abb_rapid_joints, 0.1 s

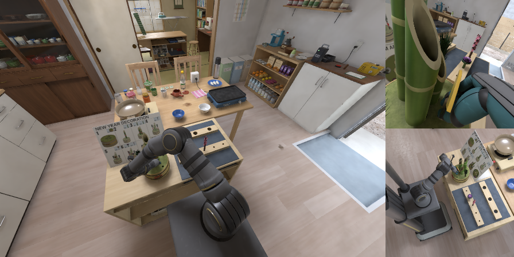R joints -14 64 41 95 94 -81 12, 455 210 119, 45 4 -89, 7 -100 -1, 4, tips 12 28 104, 17 45 105, 3 46 104. Torso joints 596. Base. Camera 14 131 847, 63 -25 -73, -36 -93 0
MoveAbsJ [-13.6,63.8,41.3,94.8,94.4,-81.2,11.6], vmax, fine, tool0;
g_MoveTo 4.3;
Set_thumb [12.4,28.2,104.1];
Set_index [17.3,44.6,105.1];
Set_middle [2.8,45.6,104.4];
Set_torso [595.7];
Set_base [0.0,0.0,0.0];

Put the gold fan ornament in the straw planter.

MoveAbsJ [-14.1,64.9,40.7,94.3,93.9,-80.7,12.1], vmax, fine, tool0;
g_MoveTo 0.0;
Set_thumb [12.8,38.6,100.7];
Set_index [16.9,39.6,102.9];
Set_middle [3.4,41.1,102.1];
Set_base [0.0,-0.1,0.0];
